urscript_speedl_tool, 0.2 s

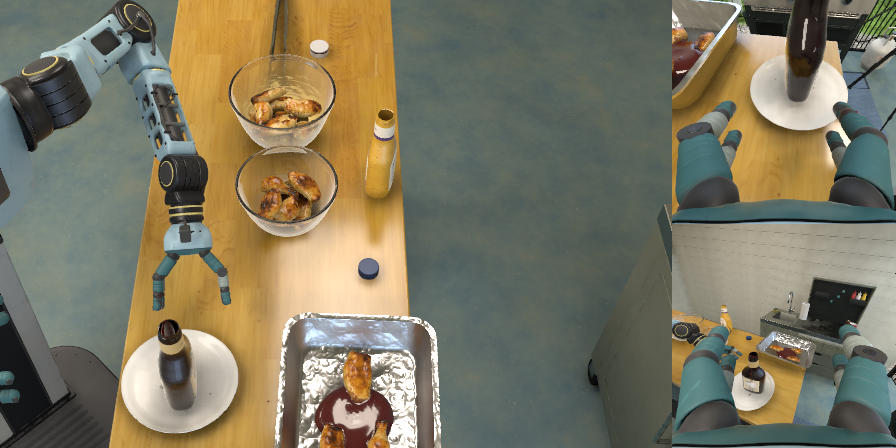R -402 1034 586, 94 7 33, 34 -13 -93, 112, tips 19 -66 131, 19 66 131, -19 66 131, -19 -66 131. L -215 1353 867, 9 57 -81, -99 -1 -12, 101, tips 19 59 132, 19 -58 132, -19 -58 131, -19 58 131. Camera 1438, 2 79 61, 100 -3 0

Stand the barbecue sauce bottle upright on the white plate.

speedl(in_tool([0.000, 0.000, -0.001, 0.00, 0.00, 0.00]), a=5) # right
rq_move(0) # right
set_thumb([0.000, 0.000, 0.000]) # right
set_index([0.000, 0.000, 0.000]) # right
set_middle([0.000, 0.000, 0.000]) # right
set_ring([0.000, 0.000, 0.000]) # right
speedl(in_tool([-0.024, -0.082, -0.077, 0.00, 0.00, 0.00]), a=5) # left
rq_move(0) # left
set_thumb([0.000, 0.045, 0.001]) # left
set_index([0.000, -0.049, 0.001]) # left
set_middle([0.000, -0.049, 0.001]) # left
set_ring([0.000, 0.054, 0.001]) # left
